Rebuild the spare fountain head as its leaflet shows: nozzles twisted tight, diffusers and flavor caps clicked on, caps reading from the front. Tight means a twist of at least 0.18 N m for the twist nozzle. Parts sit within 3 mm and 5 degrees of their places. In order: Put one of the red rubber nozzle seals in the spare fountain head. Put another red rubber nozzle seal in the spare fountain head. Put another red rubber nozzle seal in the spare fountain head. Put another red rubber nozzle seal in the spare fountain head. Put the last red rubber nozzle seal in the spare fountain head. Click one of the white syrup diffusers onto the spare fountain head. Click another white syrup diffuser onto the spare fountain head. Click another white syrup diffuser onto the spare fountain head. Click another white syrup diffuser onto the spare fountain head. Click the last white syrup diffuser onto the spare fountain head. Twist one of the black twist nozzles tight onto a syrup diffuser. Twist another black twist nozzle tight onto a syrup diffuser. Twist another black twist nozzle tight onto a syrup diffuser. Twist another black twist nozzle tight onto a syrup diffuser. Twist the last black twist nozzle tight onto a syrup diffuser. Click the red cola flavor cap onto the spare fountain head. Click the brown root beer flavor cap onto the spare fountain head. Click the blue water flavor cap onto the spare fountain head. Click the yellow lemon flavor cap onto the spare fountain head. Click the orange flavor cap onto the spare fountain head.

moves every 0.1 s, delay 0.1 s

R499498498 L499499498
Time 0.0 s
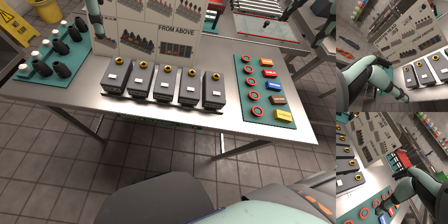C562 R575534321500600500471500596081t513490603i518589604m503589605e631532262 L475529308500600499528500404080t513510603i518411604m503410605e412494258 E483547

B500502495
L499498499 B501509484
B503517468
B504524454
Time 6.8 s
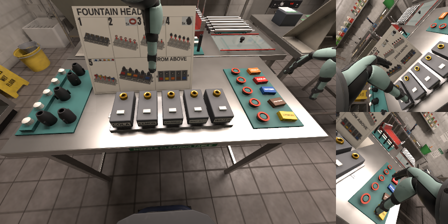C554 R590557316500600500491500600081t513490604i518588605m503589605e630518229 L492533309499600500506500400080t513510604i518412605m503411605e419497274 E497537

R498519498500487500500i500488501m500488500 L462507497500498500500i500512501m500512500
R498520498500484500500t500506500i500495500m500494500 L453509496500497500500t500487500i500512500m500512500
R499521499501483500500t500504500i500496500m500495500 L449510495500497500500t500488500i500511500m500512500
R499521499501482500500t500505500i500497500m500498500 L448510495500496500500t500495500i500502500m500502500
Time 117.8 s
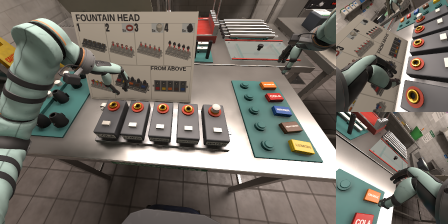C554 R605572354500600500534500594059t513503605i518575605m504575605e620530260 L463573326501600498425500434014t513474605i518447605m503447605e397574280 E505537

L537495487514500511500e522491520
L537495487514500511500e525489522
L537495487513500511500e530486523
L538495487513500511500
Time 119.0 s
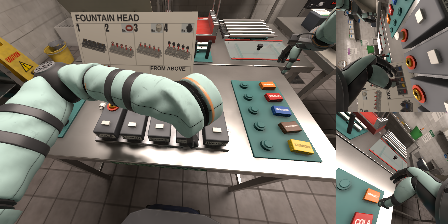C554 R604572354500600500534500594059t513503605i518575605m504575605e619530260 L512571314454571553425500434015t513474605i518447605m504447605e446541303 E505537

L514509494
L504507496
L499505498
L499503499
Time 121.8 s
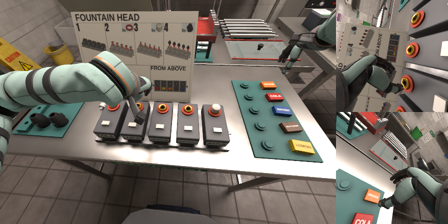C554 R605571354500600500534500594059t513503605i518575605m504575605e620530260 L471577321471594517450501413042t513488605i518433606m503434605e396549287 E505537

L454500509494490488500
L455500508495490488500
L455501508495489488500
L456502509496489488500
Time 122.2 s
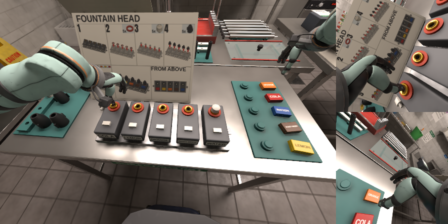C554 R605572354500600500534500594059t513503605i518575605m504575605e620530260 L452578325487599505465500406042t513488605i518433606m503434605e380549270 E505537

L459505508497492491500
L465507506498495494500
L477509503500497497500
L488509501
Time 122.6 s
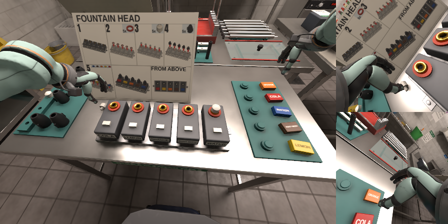C554 R605572354500600500534500594059t513503605i518575605m504575605e620530261 L436581328500600500475500403042t513488605i518433606m503434605e373545257 E505537

L495507500500499500500
L499504500
L500502499
hold
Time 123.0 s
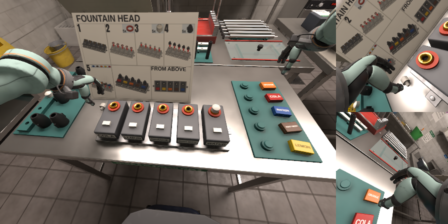C554 R605572354500600500534500594059t513503605i518575605m504575605e620530260 L434584329500600500476500403042t513488605i518433606m503434605e372546256 E505537

L500499498
L500499499
hold
hold
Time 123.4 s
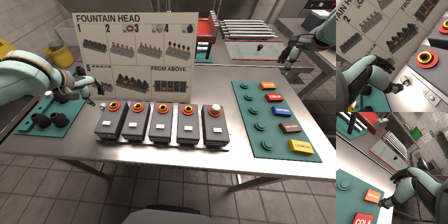C554 R605572354500600500534500594059t513503605i518575605m504575605e620530260 L434584329500600500476500403042t513488605i518433606m503434605e372546256 E505537

hold
hold
hold
L501499499
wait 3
L501506498
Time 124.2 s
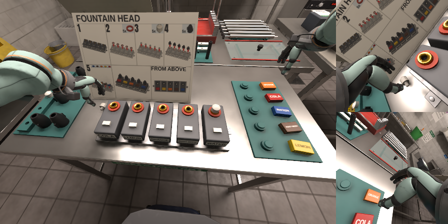C554 R605572354500600500534500594059t513503605i518575605m504575605e620530260 L434585329500600500476500403042t513488605i518433606m503434605e373546256 E505537

L502514498500501500500
L501518498e501518502
L500518499
L500515499
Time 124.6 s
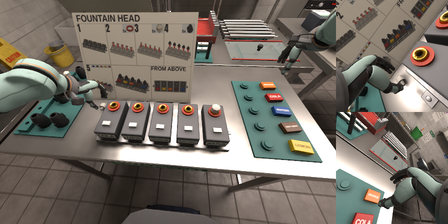C554 R605572354500600500534500594059t513503605i518575605m504575605e620530260 L434591328500600500475500403042t513488605i518433606m503434605e373551256 E505537

L500510499
L500506498
L500503499
L500501499
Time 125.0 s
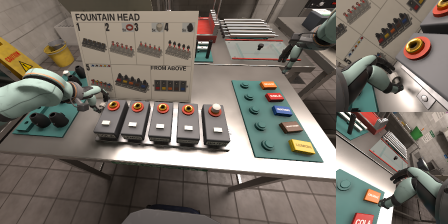C554 R605571354500600500534500594059t513503605i518575605m504575605e620530260 L435595328500600500475500403042t513488605i518433606m503434605e373553256 E505537

hold
hold
Lt500496500i500503500m500503500
Lt500494500i500505500m500505500
Lt500494500i500505500m500505500
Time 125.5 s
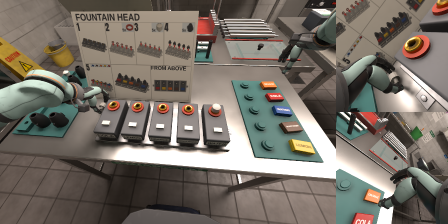C554 R605571354500600500534500594059t513503605i518575605m504575605e620530260 L435596328500600500475500403039t513487605i518435606m503435605e373554256 E505537

Lt500495500i500506500m500505500
Lt500495500i500506500m500505500
Lt500495500i500506500m500505500
Lt499500500i500506500m500500499
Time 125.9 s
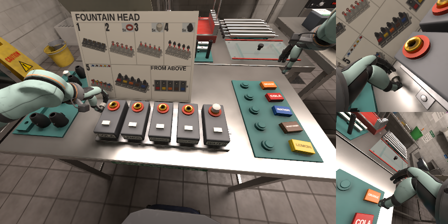C554 R605571354500600500534500594059t513503605i518575605m504575605e620530260 L435596328500600500475500403028t513481605i518441606m503440606e373554256 E505537

Lt500497499i499502499m500502499
Lt500492498i499504499m500503499
Lt501487497i499504498m500504499
Lt501490498i500504499m500503499
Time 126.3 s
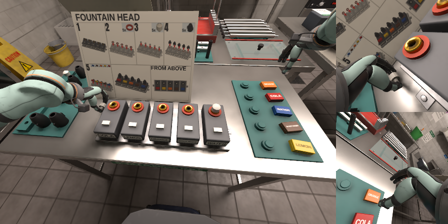C554 R605571354500600500534500594059t513503605i518575605m504575605e620530260 L435596328500600500475500403027t513481605i518443605m503441605e373554256 E505537

L499493497500499500500i500505499
L497489495500496500500m500504499
L496490492500487500500
L495494491500479500500
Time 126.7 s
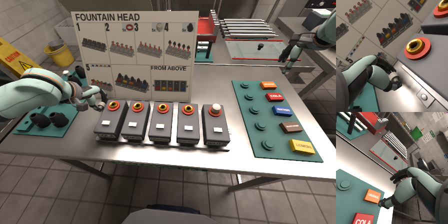C554 R605571354500600500534500594059t513503605i518575605m504575605e620530260 L434593327500600500480500402026t513480604i518443605m503440605e372550255 E505537

L494497491500476500500
L494498491500475500500t500490498i500505499
L494498491500475500500t500489498i500506499m501505499
L494498490500475500500
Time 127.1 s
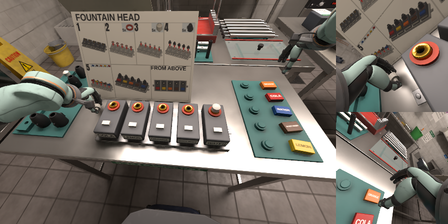C554 R605571354500600500534500594059t513503605i518575605m504575605e620530260 L431592323500600500517500401025t513480604i518444605m503441605e373549257 E505537

L494498490500475500500i499506498
L494499491500475500500
L495500491499475500500
L495501491499477501500
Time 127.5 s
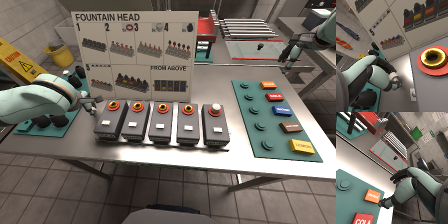C554 R605571354500600500534500594059t513503605i518575605m504575605e620530260 L428593320501600501553500415025t513480605i518444605m504441606e376548262 E505537

L496503493500485501500
L498506495500493500500
L499505497
L499503498
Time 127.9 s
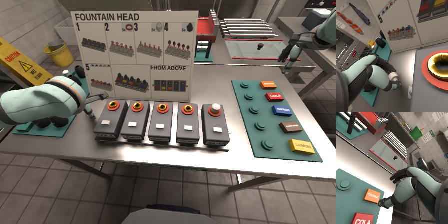C554 R605571354500600500534500594059t513503605i518575605m504575605e620530260 L427595317500600501568501427025t513480605i518444605m504441606e377548264 E505537

L500501499
hold
hold
Lt500492498i500504499m500504499
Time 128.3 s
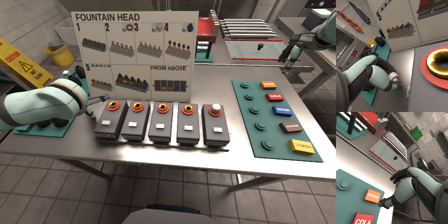C554 R605571354500600500534500594059t513503605i518575605m504575605e620530260 L427596317500600501568500427025t513480605i518444605m504441606e377549264 E505537

Lt500497500i500501500m500501500
Lt500501500i500499500m500499500
Lt500501500i500499500
Lt500502500i500498500m500498500
Lt500502500i500497500m500497500
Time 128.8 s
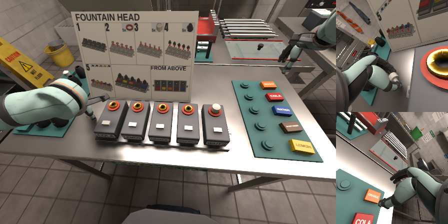C554 R605571354500600500534500594059t513503605i518575605m504575605e620530260 L427596317500600501568500427029t513482605i518442605m503439606e377549264 E505537

Lt500506500i500494500m500494500
Lt500506500i500492500
hold
hold
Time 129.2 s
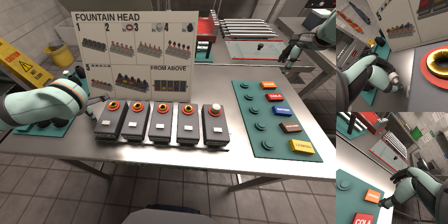C554 R605571354500600500534500594059t513503605i518575605m504575605e620530260 L427596317500600501568500427040t513487605i518435605m503434606e377549264 E505537

hold
Li500499500
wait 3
Le502513501
Le502523500
Le503526500
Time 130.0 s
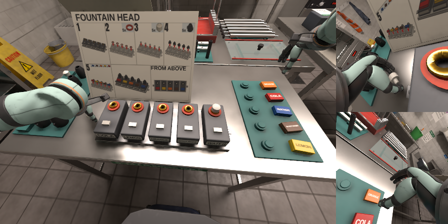C554 R605572354500600500534500594059t513503605i518575605m504575605e620530260 L427596318500600501568500427043t513488605i518433605m503433606e377553264 E505537

L500498499e504522501
L500492499e503509502
L500485499e501497503
L500481498e501493504
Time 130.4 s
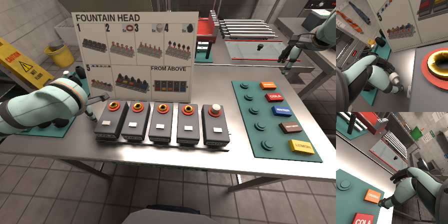C554 R605572354500600500534500594059t513503605i518575605m504575605e620530260 L427594317500600500568500427043t513488605i518433605m503433606e377557264 E505537

L499481498e501492503
L497486498
L496491498500502499500
L497496498502508496500
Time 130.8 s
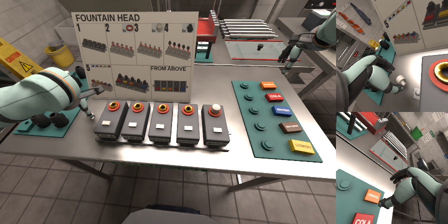C554 R605572354500600500534500594059t513503605i518575605m504575605e620530260 L426588317500600501568500426043t513489605i518433605m503433606e376554263 E505537

L498498498505514493500e492529477
L498499498507519491500
L498500499507523488500e499555464
L498500499507528484500
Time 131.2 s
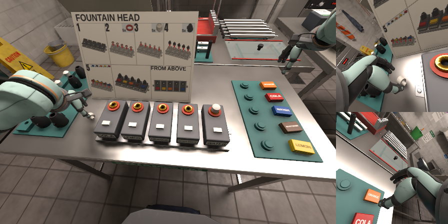C554 R605572354500600500534500594059t513503605i518575605m504575605e620530260 L426587317513599506548499412043t513489605i518433605m503433606e374570250 E505537

L496500499507533481500e518565464
L495500501505536478500e522553478
L496501502502537477500e520533495
L498501502499536477500e513515509
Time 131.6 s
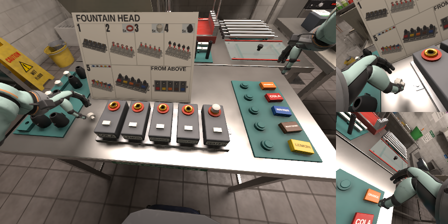C554 R605572354500600500534500594059t513503605i518575605m504575605e620530261 L425587317544590498499498400043t513489605i518433605m503433606e381592240 E505537

L499500502496533480500
L499500502495528484500e504493524
L500499502494524487500
L501499501494519490500
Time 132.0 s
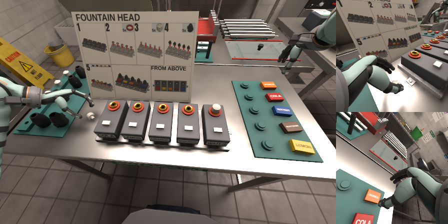C554 R605572354500600500534500594059t513503605i518575605m504575605e620530260 L425587317560573468453500412043t513489605i518433605m503433606e383590248 E505537

L500499500495514493500
hold
hold
L501499498500500500500
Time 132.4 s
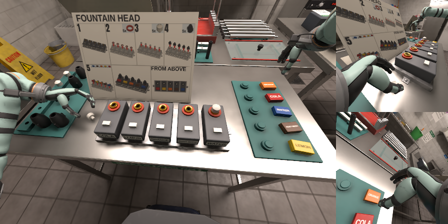C554 R605572354500600500534500594059t513503605i518575605m504575605e620530260 L425587317560566454439500421043t513489605i518433605m503433606e383587252 E505537

hold
hold
L500505499
L500511499500499500500
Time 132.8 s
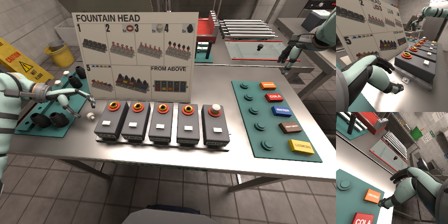C554 R605572354500600500534500594059t513503605i518575605m504575605e620530260 L425588317560565454438500421043t513489605i518433605m503433606e383588252 E505537

L500513498
L500512498
L500510499e507509501
L500507499
